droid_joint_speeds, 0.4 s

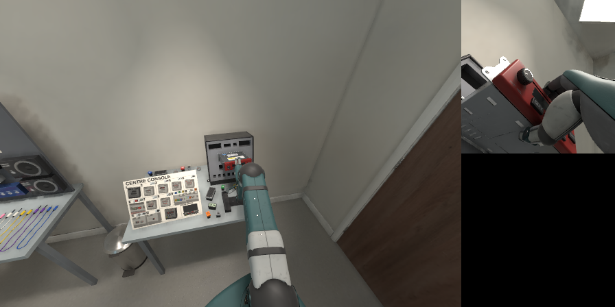R joints 24 69 92 -101 1, 706 -277 279, 91 -40 -13, 11 -7 99, 45, tips 14 11 124, 20 70 125, 4 71 124. Torso joints 707. Base. Head -28 35. Camera 20 131 916, 72 -38 -57, -47 -88 0

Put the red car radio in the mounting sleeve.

[-0.01, 0.08, -0.14, 0.04, 0.01, 0.69, 0.000, 0.000, 0.000, 0.000, 0.000, 0.000, 0.000, 0.000, 0.000, 0.000, 0.000, 0.000, 0.000, 0.00, 0.00]
